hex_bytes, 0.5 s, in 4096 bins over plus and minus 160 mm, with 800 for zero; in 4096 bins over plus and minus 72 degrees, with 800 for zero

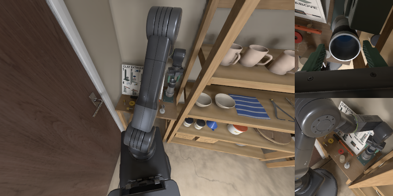R 214 550 637, 0 100 0, 99 0 15, 69. Camera 794, 0 78 63, 100 0 0

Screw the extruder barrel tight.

8018047FF8057F81E4604
